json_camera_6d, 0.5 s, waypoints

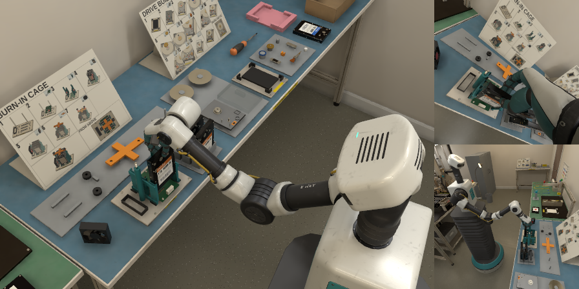R -172 20 1440, 4 69 72, -81 -40 43, 14, tips 15 32 124, 24 61 125, 7 61 125, -10 43 56, -22 42 51. Base. Camera 2154, 1 -67 -74
{"arm": {"position": [-0.172, 0.020, 1.440], "rotation": [-0.585, 0.602, -0.543, -0.810, -0.398, 0.432], "gripper": 0.014, "thumb": [0.015, 0.032, 0.124], "index": [0.024, 0.061, 0.125], "middle": [0.007, 0.061, 0.125], "ring": [-0.010, 0.043, 0.056], "little": [-0.022, 0.042, 0.051]}, "base": [0.000, 0.000, 0.000]}

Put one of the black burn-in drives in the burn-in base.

{"arm": {"position": [-0.172, 0.050, 1.471], "rotation": [-0.586, 0.602, -0.543, -0.810, -0.399, 0.430], "gripper": 0.000, "thumb": [0.017, 0.057, 0.114], "index": [0.022, 0.049, 0.121], "middle": [0.006, 0.047, 0.118], "ring": [-0.010, 0.043, 0.055], "little": [-0.022, 0.042, 0.051]}, "base": [0.000, 0.000, 0.000]}
